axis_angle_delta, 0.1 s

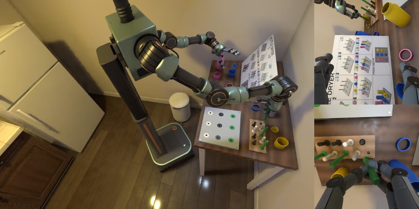R 568 -471 143, 0 0 -100, 65 76 0, 0, tips 0 -5 144, 12 11 147, -12 -1 143. L 640 -38 215, 16 -88 -44, -35 36 -86, 126, tips 0 75 145, 12 -74 147, -12 -74 147. Base. Camera -36 -755 994, 7 63 -77, 90 -37 -23

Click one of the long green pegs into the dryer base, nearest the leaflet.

right position: -0.1 0.1 -0.1; thumb: 0.0 1.5 -0.8; index: 0.0 -1.7 -0.7; middle: 0.0 -0.5 -0.3
left position: 0.0 0.0 0.0
